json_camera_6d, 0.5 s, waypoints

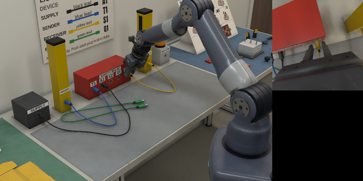R -30 -82 1790, -32 62 71, 69 -36 62, 31. Base. Camera 1660, -1 -87 -49
{"arm": {"position": [-0.030, -0.082, 1.790], "rotation": [-0.644, -0.696, 0.316, 0.694, -0.359, 0.624], "gripper": 0.031}, "base": [0.000, 0.000, 0.000]}

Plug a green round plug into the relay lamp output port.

{"arm": {"position": [-0.005, -0.087, 1.735], "rotation": [-0.544, -0.741, 0.395, 0.793, -0.299, 0.531], "gripper": 0.031}, "base": [0.000, 0.000, 0.000]}
